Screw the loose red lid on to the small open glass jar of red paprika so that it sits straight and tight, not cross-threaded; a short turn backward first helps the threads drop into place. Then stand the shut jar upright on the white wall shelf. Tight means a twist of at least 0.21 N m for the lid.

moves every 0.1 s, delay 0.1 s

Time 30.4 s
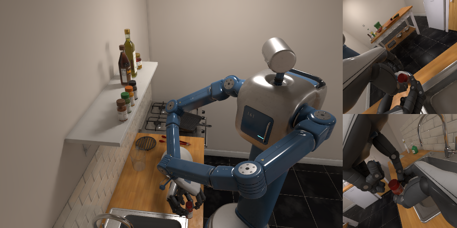C534 R521796442564542436430496428036t519537676i533593677m509595678r486561580l469559572e506732605 L522782442504600496403504525057t521472677i533394678m509395678r486443592l470444582e578683400

L522468486501493501500l500501502e517483474
L536481475502492501500e530490462
R499494500500502500500 L546494467502491500500e538495457
R494486502500504500500 L550499464502490500500e543499457
R489477507501508500500t505530491 L550501465502490500500e543501461
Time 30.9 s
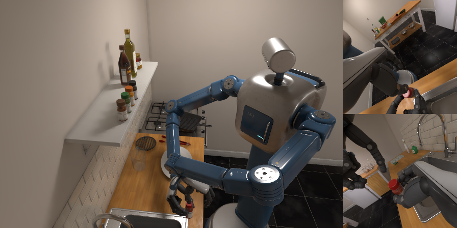C534 R521796442564542435430496428035t519537676i534593678m509595678r486561580l469559572e506732605 L532770435501600497401501514066t521477677i533391678m509390678r486443594l469445585e590675384

R483468510500513500500 L549500465501490500500e546501463
R482463512500516500500 L547500468501491499500e544500468
R481461512500519499500 L544500470501492499500e543499472
R481460510500520499500 L537500475501493500500e536501479
R481462509500520499500 L528501480501495499500e526501486
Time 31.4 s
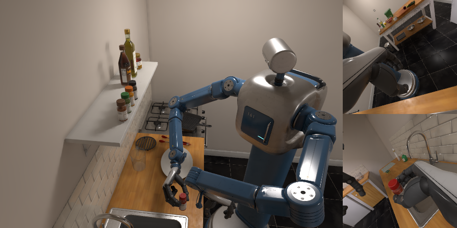C534 R510780446547543423415497447035t520537676i534593678m509595678r486561580l469559572e512731617 L558771417499600499400499497066t521477677i533390678m509389678r486443594l469445585e614673365

R481462508499520500500 L517501488501497499500
R481463509499520500500
R481462509499520500500
R481461509499520500500
R481461509500520499500t505530491
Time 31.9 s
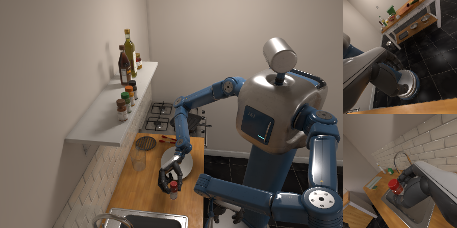C534 R498761451518543412402498479035t520537676i534593678m509595678r486561580l469559572e521736623 L565771411499600501400500492066t521477677i533390678m509389678r486443594l469445585e623673360

R482460508500520500500e500515480 L503499500
R483460507500521500500e497516474
R483460507500521500500e496518467 L502499499
R483460507500520500500e496519462
R483460507500520500500e494519457
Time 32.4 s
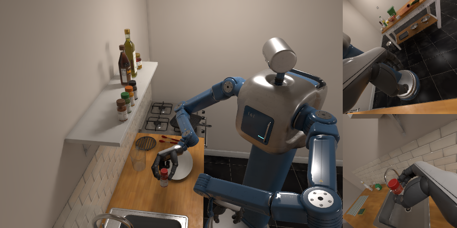C534 R486741456486543411401499515035t521537676i534593678m509594678r486561580l469559572e521743615 L565771411500600500400500492066t521477677i533390678m509389678r486443594l469445585e623673361

R484459509500520500500e492516452
R486459510501521500500e491513447
R488459511501521500500e490510445
R491458513501521501500e488505443
R495458516501521501500e486501444
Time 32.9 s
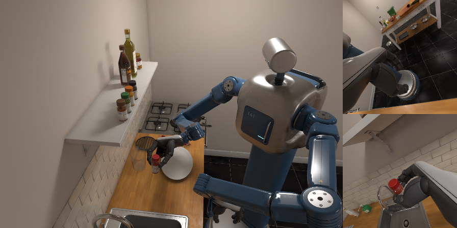C534 R476722462457544421412500548035t521537676i534593678m509594678r486561580l469559572e518750593 L565771411500600500400500492066t521477677i533390678m509389678r486443594l469445585e622673361

R499459519500521500500
R502464515500517500500e503510443
R504474511500513500500e528529443
R504483509500510500500e542535446
R504486509500509501500e541529453
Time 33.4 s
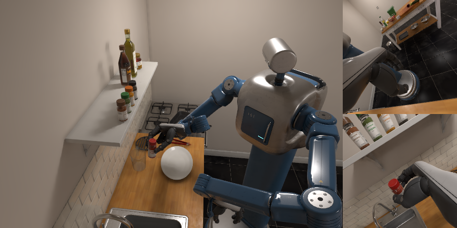C534 R473704472436545438430499572035t522537676i534593678m509594677r486561580l469559572e518755567 L565771411500600500400500492066t521477677i533390678m509389678r486443594l469445585e623673361

R504486509500509501500e533520458
R504484511500510501500e531516456
R505479515500513501500e535512446
R506474519500516501500e537507438
R509470522500518501500e535499434
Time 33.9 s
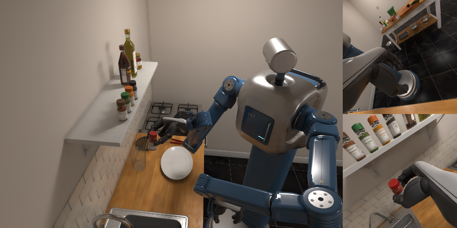C534 R474697478427546449442499582035t522537676i534593678m509594677r486561580l469559572e536765543 L565771411500600500400500492066t521477677i533390678m509389678r486443594l469445585e623673361

R510467525500520501500e529492436
R511466527500522501500e522486441
R510466528500522501500e514481449
R509467529501522501500e507478456
R508467530501522501500e500476462
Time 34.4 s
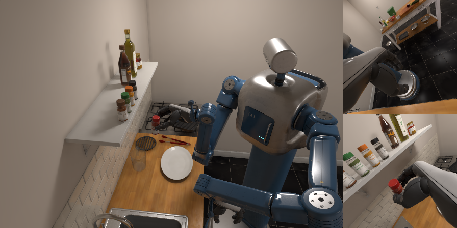C534 R478681492415547475471499596035t522537676i534593678m509594677r486561580l469559572e549760513 L565771411500600500400500492066t521477677i533390678m509389678r486443594l469445585e623673361

R508467531501521501500e494475468
R508466532500521501500e489473473
R507464536500520500500e482471478
R506461540501518500500e473469485
R503460543501514501500e465470494
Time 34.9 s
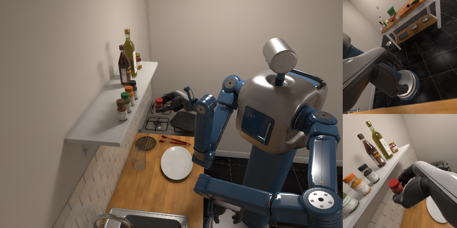C534 R482665510412547507507498600035t522537676i534593678m509594677r486561580l469559572e545747497 L565771411500600500400500492066t521477677i533390678m509389678r486443594l469445585e623673361

R499461545501509501500e459470503
R492462546500505501500e453470511
R486464547e452470517
R477469545e458475520
R469473541501501501500e471480515
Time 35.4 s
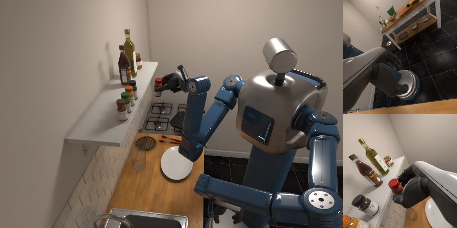C534 R480647532414548519520498598035t522537676i534593678m509594677r486561580l469559572e524730498 L565771411500600500400500492066t521477677i533390678m509389678r486443594l469445585e623673361

R463481533e483489510
R460488525e494495503
R465495516e498502504
R473498509
R485500505t505531491i497485496m499487496
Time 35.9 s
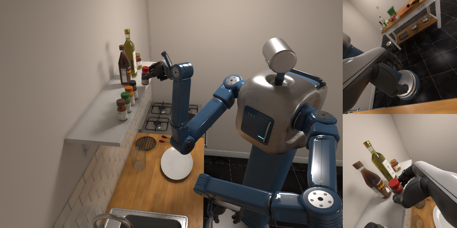C534 R461639548415549519521498598035t522537676i534593678m509594677r486561580l469559572e515722502 L565771411500600500400500492066t521477677i533390678m509389678r486443594l469445585e623673361

hold
hold
hold
hold
hold
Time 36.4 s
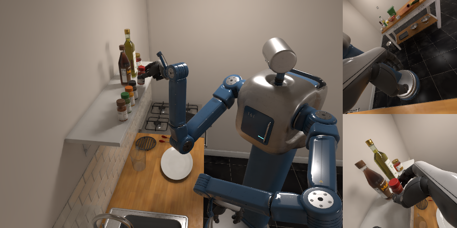C534 R457639549414547520521497598035t523537676i533594678m509594678r486561580l469559572e514723503 L565771411500600500400500492066t521477677i533390678m509389678r486443594l469445585e623673361

R496501501499500498500
R492503502499500496500t502530491m500487495
R488504503498500493500
R488505503498500492500
R491505502498500494500
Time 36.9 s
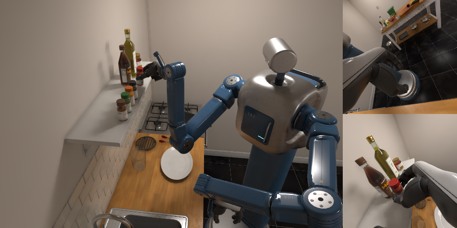C534 R453641549417552519521498598035t522537676i533594678m509594678r486561580l469559572e514721503 L565771411500600500400500492066t521477677i533390678m509389678r486443594l469445585e623673361

R495504501499500497500
R499504501
R500504501
R501506501
R501505501
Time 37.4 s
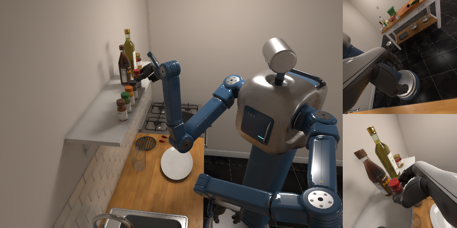C534 R450645550420557518521498598035t522537676i533594678m509594678r486561580l469559572e513720502 L565771411500600500400500492066t521477677i533390678m509389678r486443594l469445585e623673361

R502503501
R502501501500500499500
hold
hold
Rt500523494i499488497m499490497
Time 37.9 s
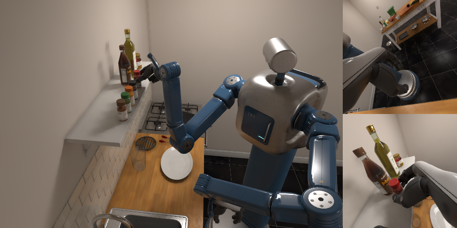C534 R450646550420557518521498598035t523537676i533594678m509594678r486561580l469559572e514722503 L565771411500600500400500492066t521477677i533390678m509389678r486443594l469445585e623673361

R501501501t500508498i500496499m500497499
Rt500499500i500501500m500501500
hold
Ri499501500m500501500
Rt499500500
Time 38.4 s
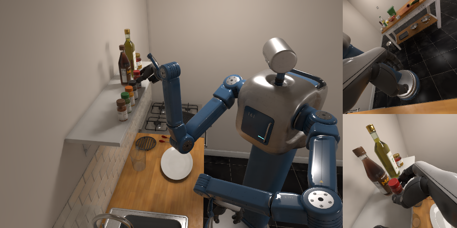C534 R450646550420558518521498598039t523535677i533596678m509596678r486561580l469559572e514722503 L565771411500600500400500492066t521477677i533390678m509389678r486443594l469445585e623673361

Rt500498500i500503500m500503500
Rt499494500i500507500m500508500r500498503l501498503
Rt498490500i500510500m500510500r500496505l500498505
Ri500509500m500509500r500498508l501496506
Rr500499505l501499507
Rt500499500i501502500r500500503
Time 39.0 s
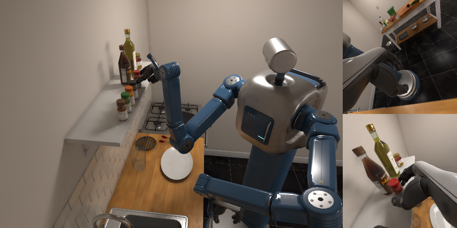C534 R450646550420558518521498598059t522526677i533606678m509606678r486557585l469556577e514722503 L565771411500600500400500492066t521477677i533390678m509389678r486443594l469445585e623673361

Rr500500503l500501504
Rr500500503
Rr500500503l500500502
Rr500500503
R502499501t500499500i500502500m500501500r500500503l501499501
R506496500t500495500i500505500m500505500
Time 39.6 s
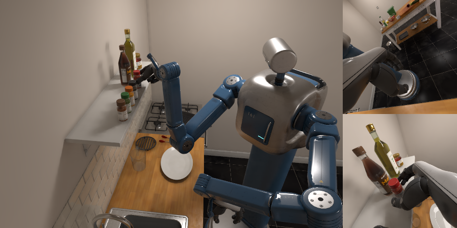C534 R450646550420558518521498598062t522525677i534608678m509608678r486557592l469556584e514722503 L565771411500600500400500492066t521477677i533390678m509389678r486443594l469445585e623673361

R512491499t500492500i500508500m500508500
R519486497t500493500i500507500m500507500
R524483496e498488493
R526482495t500498500e498487492
R527482496e494488498
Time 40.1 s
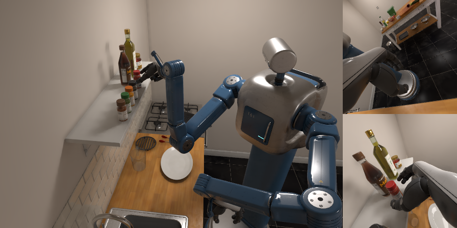C534 R456642548420558518521498598079t521517677i534617678m509617678r486557594l470555585e514718500 L565771411500600500400500492066t521477677i533390678m509389678r486443594l469445585e623673361

R530485496500496500500e496489497
R533488496500493500500e497490497
R535492496499490500500e503491490
R535494496500490500500e508491485
R529496497500492500500
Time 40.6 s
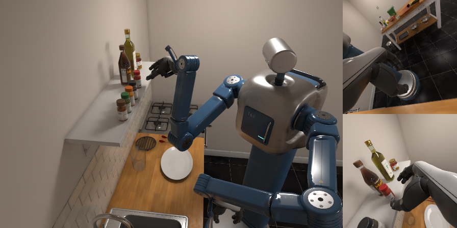C534 R471635545419557511513498599080t522516677i534617678m509617678r486557594l470555585e512712497 L565771411500600500400500492066t521477677i533390678m509389678r486443594l469445585e623673361

R521498497500494499500
R510498499
hold
hold
R500500502
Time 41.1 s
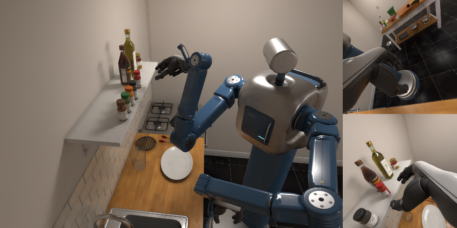C534 R480634543418558504503498600080t522516677i534617678m509617678r486557594l470555585e515708492 L565771411500600500400500492066t521477677i533390678m509389678r486443594l469445585e623673361

hold
hold
R503499502
R503499503
hold
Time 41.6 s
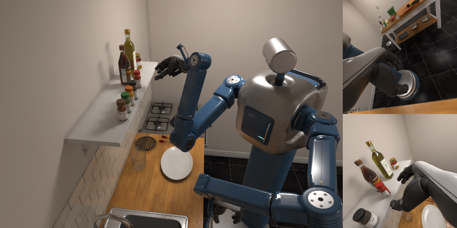C534 R480635543419558504504498600080t522516677i534617678m509617678r486557594l470555585e515708492 L565771411500600500400500492066t521477677i533390678m509389678r486443594l469445585e623673361

hold
hold
R501499501
hold
hold
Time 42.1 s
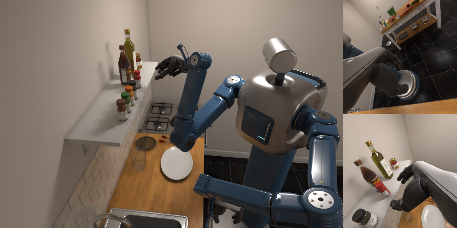C534 R480635544419558504504498600080t522516677i534617678m509617678r486557594l470555585e515708492 L565771411500600500400500492066t521477677i533390678m509389678r486443594l469445585e623673361

hold
hold
hold
hold
hold
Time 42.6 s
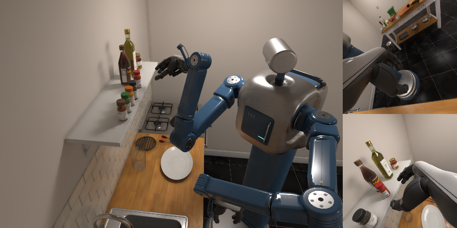C534 R480635543419558504504498600080t522516677i534617678m509617678r486557594l470555585e515708492 L565771411500600500400500492066t521477677i533390678m509389678r486443594l469445585e623673361

done
